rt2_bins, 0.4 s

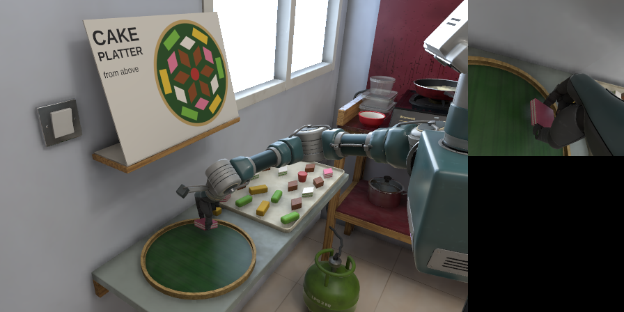R 613 -119 51, 0 0 -100, 70 -71 0, 18, tips 15 24 125, 15 70 125, 6 44 66, -10 41 60, -22 41 54. Base. Camera 238 673 666, 31 -85 -42, -94 -34 1

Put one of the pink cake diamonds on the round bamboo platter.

0 131 129 123 128 128 128 247 128 128 128 128 128 128 128 128 128 128 128 128 128 128 128 128 128 128
